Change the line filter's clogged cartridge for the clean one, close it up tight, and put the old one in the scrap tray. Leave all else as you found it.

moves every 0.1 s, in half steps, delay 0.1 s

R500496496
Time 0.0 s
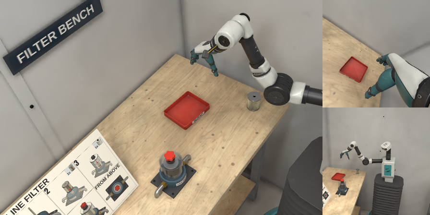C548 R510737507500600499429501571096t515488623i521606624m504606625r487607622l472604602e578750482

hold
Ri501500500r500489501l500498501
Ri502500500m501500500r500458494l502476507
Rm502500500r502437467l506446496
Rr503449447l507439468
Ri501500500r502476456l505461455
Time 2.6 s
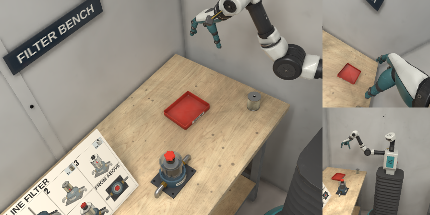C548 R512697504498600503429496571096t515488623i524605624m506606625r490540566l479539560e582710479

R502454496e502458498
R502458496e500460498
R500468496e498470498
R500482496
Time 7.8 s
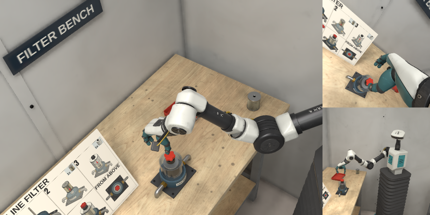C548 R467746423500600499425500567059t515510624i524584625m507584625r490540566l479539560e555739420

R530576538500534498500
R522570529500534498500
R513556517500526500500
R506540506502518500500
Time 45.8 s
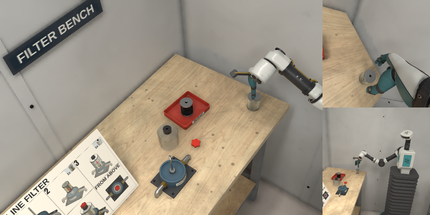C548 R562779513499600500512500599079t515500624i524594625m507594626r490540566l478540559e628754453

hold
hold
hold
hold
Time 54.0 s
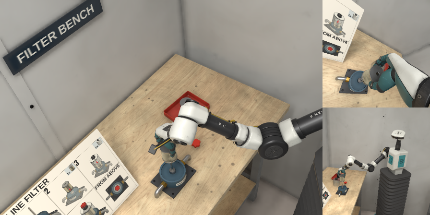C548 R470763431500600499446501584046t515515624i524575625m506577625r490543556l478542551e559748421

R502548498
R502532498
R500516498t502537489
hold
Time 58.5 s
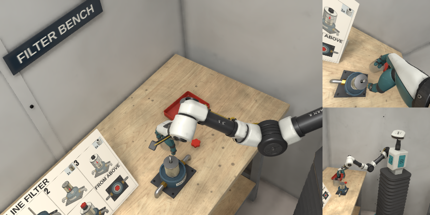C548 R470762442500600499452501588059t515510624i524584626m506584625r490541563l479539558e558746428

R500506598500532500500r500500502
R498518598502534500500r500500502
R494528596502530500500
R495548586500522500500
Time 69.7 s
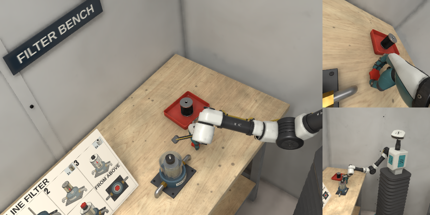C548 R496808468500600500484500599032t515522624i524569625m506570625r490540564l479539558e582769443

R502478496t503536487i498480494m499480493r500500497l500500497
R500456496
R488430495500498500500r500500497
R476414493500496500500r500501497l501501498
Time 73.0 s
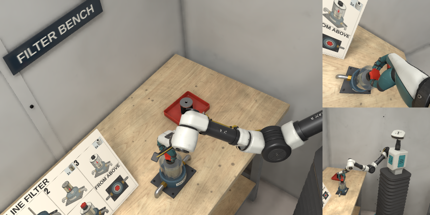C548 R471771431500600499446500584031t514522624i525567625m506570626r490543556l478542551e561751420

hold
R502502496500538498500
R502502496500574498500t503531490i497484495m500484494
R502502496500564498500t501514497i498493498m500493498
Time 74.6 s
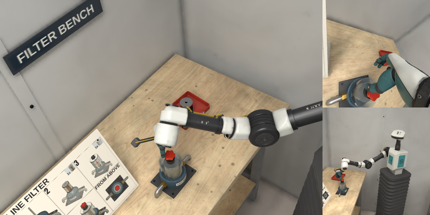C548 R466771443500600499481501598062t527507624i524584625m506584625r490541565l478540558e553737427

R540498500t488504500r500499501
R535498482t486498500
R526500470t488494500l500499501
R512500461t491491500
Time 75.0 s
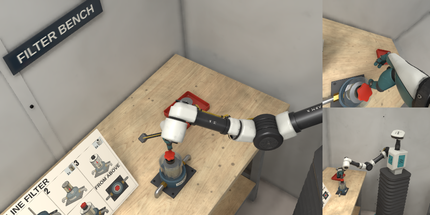C548 R473771444500600499482501598049t513520623i524584625m506584625r490540566l479540559e557745426

R498500460t497488500
R486498465t502488501
R478496475t505490501
R471494486t508494501
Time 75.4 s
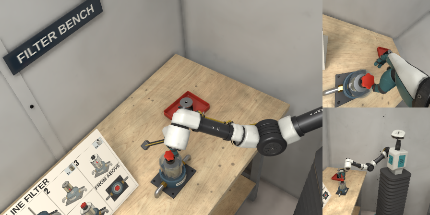C548 R472772437501600500481501598061t503508623i524584625m506584625r490540566l479539560e556742422

R470496498t511499501
R473496512t513504501
R478496525t512507501
R490496533t508510501
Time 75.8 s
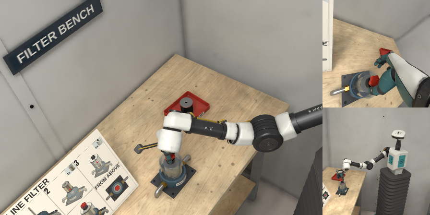C548 R467772437501600499480501598069t515500624i524584625m506584625r490540566l479539560e552735424

R502494536t502511501
R516494533t498513500
R526494526t495511500
R535496512t490507500
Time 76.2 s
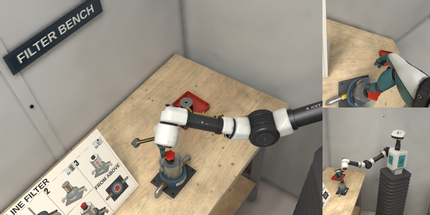C548 R466772444500600499481501598058t526511624i524584625m506584625r490540566l479539560e553738427

R538498496t491501500
R533498480t489497500
R524500467t490492500
R512500461t493489500
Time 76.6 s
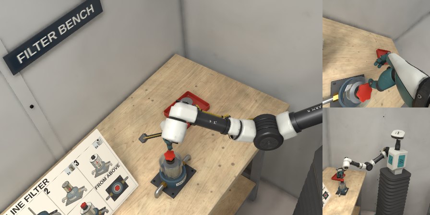C548 R473771444500600499482500598047t515522624i524584625m506584625r490540566l479539560e557745426

R500500460t497486501
R488498465t503485501
R478496471t506487501
R481494483t510493500
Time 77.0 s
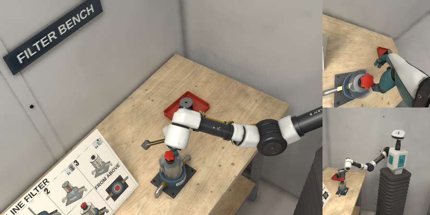C548 R473772438501600499481501598061t505508624i524584625m506584625r490540566l479539560e556743422

Rt512498501
Rt510503501
R502494500t507505501
Rt505508500
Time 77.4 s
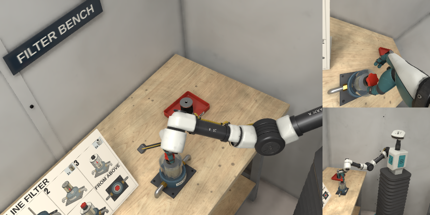C548 R471772436500600499481501598069t515500624i524584625m506584625r490540566l479539560e555742422

Rt504510500
Rt503511500
Rt502512500
Rt501513500
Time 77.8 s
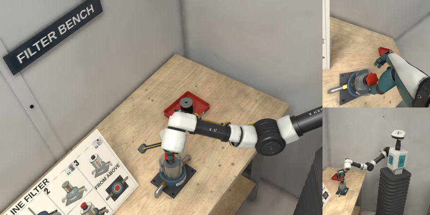C548 R471772436500600499480501598066t517503624i524584625m506584625r490540566l479539560e555742422

Rt501514500
R498494504t501515500
R487494509t501515500
R477494515t501516500
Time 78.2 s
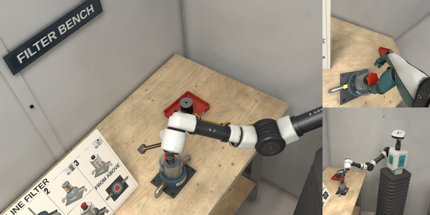C548 R470772435501600499480501598065t516504624i524584625m506584625r490540566l479539560e555740422

R474492526t501517500
R480492535t499519500
R494492540
R508494537t493514499
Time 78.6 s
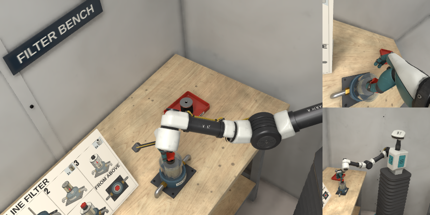C548 R465771439500600500481500598055t521514625i524584625m506584625r490540566l479539560e551734426

R520496525t492504499
R527496514t496496500
R530496502t499489500
R530498494t501489501
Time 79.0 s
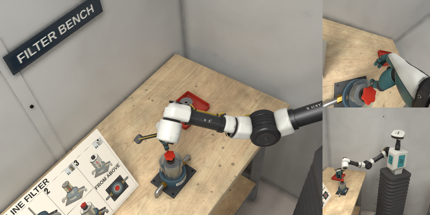C548 R469771445500600499481501598049t514520624i524584625m506584625r490540566l479539560e555741428

R527500482t501490500
R522500469t500488500
R510500461t500487500
R499500458t502484501
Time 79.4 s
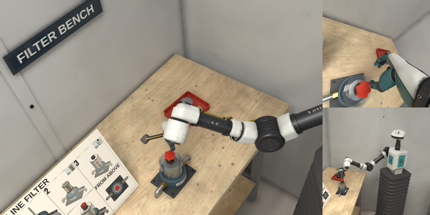C548 R474771443500600499481501598051t512518623i524584625m506584625r490540566l479539560e557746425

R484500463t506485501
R472498472t510488500
R467496488t512495500
R468496504t510502500
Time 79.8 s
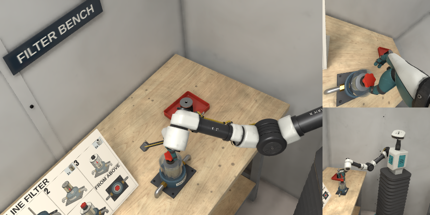C548 R471772436501600499480501598069t512500624i524584625m506584625r490540566l479539560e555740422

R475496518t507505501
R484494525t503507501
R496494530t500509501
R506494530t498511501
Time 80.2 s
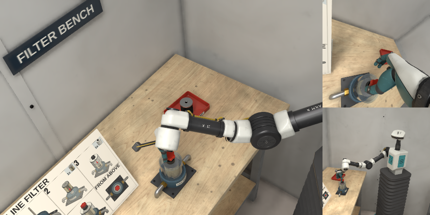C548 R466772439500600499481501598070t523499624i524584625m506584625r490540566l479539560e552735425

R516496527t496512500
R527496522t491511500
R536498508t487508500
R538498494t485502500
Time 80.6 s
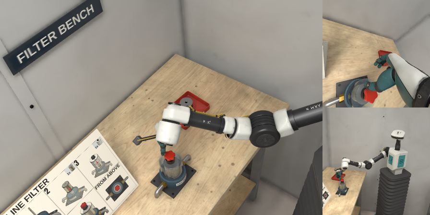C548 R468771445500600500482500598054t526515624i524584625m506584625r490540566l479539560e555741428

R531500480t487497500
R522500469t491493500
R506500462t495491500
R494500464t500489500
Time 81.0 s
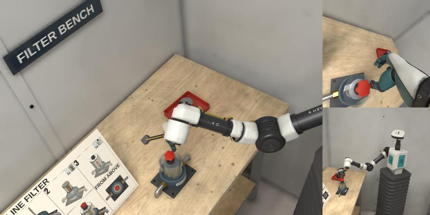C548 R474772442500600499481501598052t509517624i524584625m506584625r490540566l479539560e558746424

R484500469t503490500
R477498477t507491501
R471496488t511495501
R468496502t514500502
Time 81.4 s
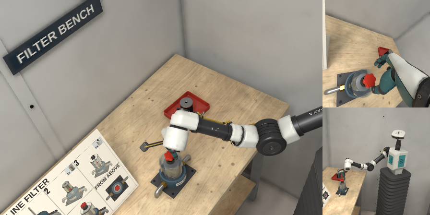C548 R471772437501600499480501598065t504504623i524584625m506584625r490540566l479539560e555741422

R471496516t514505501
R480496529t512509501
R492496536t506512500
R506494536t500512500
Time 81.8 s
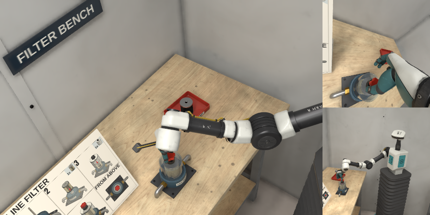C548 R465772439501600499481501598068t522501624i524584625m506584625r490540566l479539560e552735426

R520494529t497512500
R531496520
R536498504t491504500
R535498492t491499501
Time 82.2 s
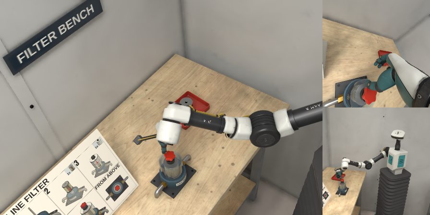C548 R469772445500600499481501598052t525517624i524584625m506584625r490540566l479539560e555741428

R529500478t489495501
R520502469t490491501
R508502462t492488500
R498502460t497485500
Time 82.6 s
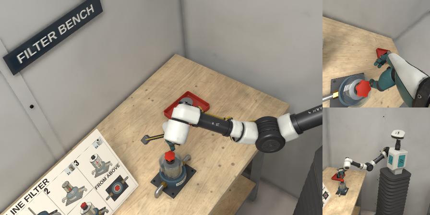C548 R474772443500600500481500598048t511522624i524584625m506584625r490540566l479539560e558746425

R486500463t502483500
R478498473t506486501
R481496485t510492501
Rt512498501
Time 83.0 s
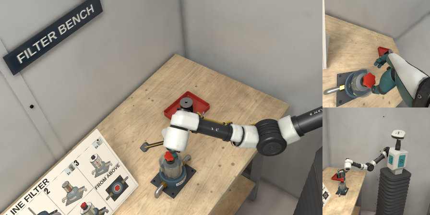C548 R471772436500600499480501598067t507502623i524584625m506584625r490540566l479539560e556742422

R498496500t510503501
Rt507506501
Rt505508501
Rt504510500
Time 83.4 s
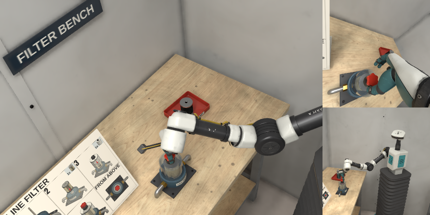C548 R471773436500600499480501598069t516500624i524584625m506584625r490540566l479539560e555742422

Rt503512500
R500494496500498500500t503513500
R503492484502484502500t502514500
R506490472502470502500t502514500
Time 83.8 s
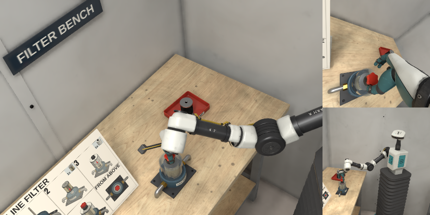C548 R471773435501600499479501598065t516504624i524584625m506584625r490540566l479539560e556743421

R508490472500462502500t501512500
R507492480500458500500
R505496490500446500500t498498500
R502496494500436500500t497494500
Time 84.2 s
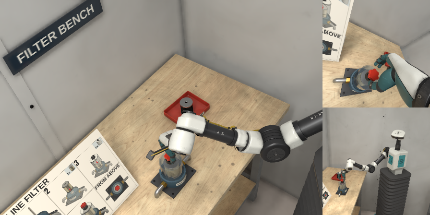C548 R472771431500600500452500588052t518517624i524584625m506584625r490540566l479539560e562751420

R502498498500430500500t497493500
R502498498500436500500t499507500i499493500m500493500
R502498498500460500500t499512500i499488500m500488500
R502498498t500512500i500488500m500488500
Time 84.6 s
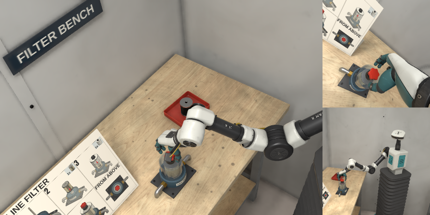C548 R472772431500600500419500558050t515515624i524581625m506581625r490540566l479539560e566757427

Rt500510500i500488500m500488500
Rt500497500i500488500m500489500
Rt501506499i499497499m500498499l500500499
Rt502521494i498492497m500493496r500500497l501501498
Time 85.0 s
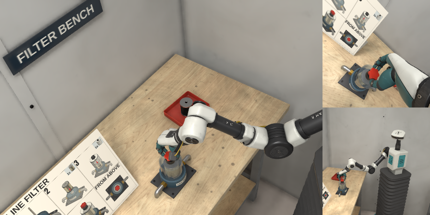C548 R471771431500600500417500556035t515520625i524570626m506570626r490540566l479539560e566757428

Rt503536488i498487495m499488494l501500497
Rt504536487i498484495m499486494r500500497l501501497
Rt504535487i498481495m499483494r500500497
R502498498500510500500i498480494r500500497l501500498
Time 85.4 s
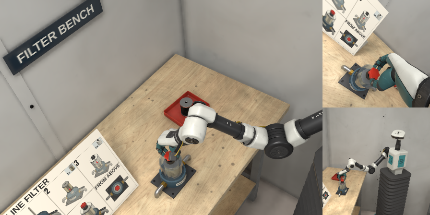C548 R472772431500600500417500556032t515524624i524571625m506571625r490540563l479539557e566757427

R502496498500522500500t503534487r500500497l500500498
R502496498500532500500r500500497l500500498
R502496498502536500500
R502496500502536500500t506534487i496481495r500501497l500501498
